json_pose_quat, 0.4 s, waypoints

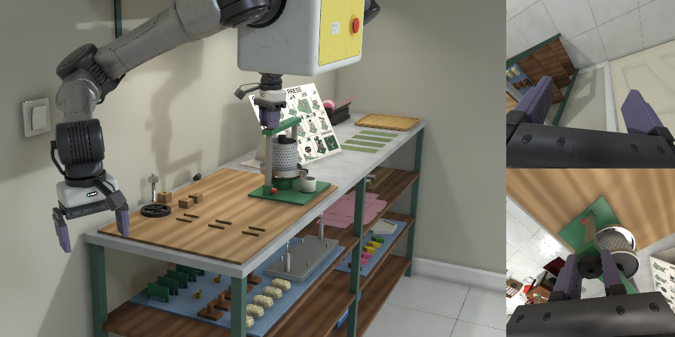R 271 -398 252, 0 0 -100, 89 -45 0, 29. L 168 516 228, -3 -9 -100, 53 84 -9, 94. Base. Camera -572 1347 668, 44 -85 -28, -89 -46 2
{"right": {"position": [0.271, -0.398, 0.252], "rotation": [0.002, 0.852, 0.524, 0.001], "gripper": 0.029}, "left": {"position": [0.168, 0.516, 0.228], "rotation": [0.005, -0.279, -0.959, 0.046], "gripper": 0.094}, "base": [0.000, 0.000, 0.000]}

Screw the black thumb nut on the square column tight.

{"right": {"position": [0.271, -0.397, 0.250], "rotation": [0.002, 0.994, 0.109, 0.001], "gripper": 0.019}}
